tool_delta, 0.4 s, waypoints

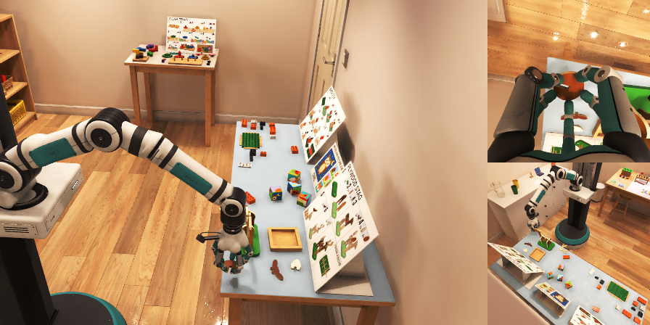R 6 971 952, 0 100 0, 70 0 72, 42, tips 0 -27 145, 30 -10 146, 17 23 145, -19 26 146, -28 -10 146. Base. Camera 1048, 3 52 85, 100 -5 0

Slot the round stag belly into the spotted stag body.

R502488499500500449485t500507497i487505495m493490495r508489495l513505495 B500500500
